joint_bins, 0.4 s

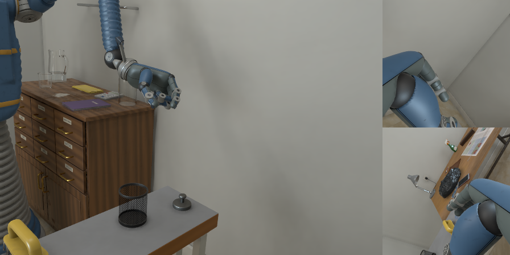R joints 123 50 1 133 -48 68 65, 612 -297 1052, 59 80 -10, 77 -59 -22, 154, tips 26 -17 196, 37 167 199, 7 168 200, -22 168 194. L joints 123 19 5 101 5 46 57, 889 383 1041, 77 -43 -47, -47 -88 5, 23, tips 27 -40 197, 28 -108 199, 11 -70 118, -18 -65 105. Torso joints 330. Camera 1714 -406 1325, -63 72 -31, 73 67 8

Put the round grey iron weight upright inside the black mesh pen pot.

128 128 128 128 128 128 128 255 128 128 128 128 128 128 128 128 128 128 128 128 106 107 127 84 152 101 112 46 128 134 129 127 120 129 128 128 132 128 128 131 128
